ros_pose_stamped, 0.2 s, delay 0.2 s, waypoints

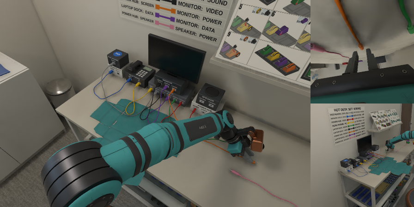R 770 -308 853, 18 -75 -64, 97 24 0, 23. Camera 226 -213 1555, 53 43 -73, 65 -76 3
pose: {position: {x: 0.7696, y: -0.3080, z: 0.8529}, orientation: {x: 0.560, y: 0.711, z: -0.262, w: 0.335}}
gripper: {position: 0.0226}

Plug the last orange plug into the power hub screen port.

pose: {position: {x: 0.7716, y: -0.3196, z: 0.8349}, orientation: {x: 0.559, y: 0.712, z: -0.261, w: 0.337}}
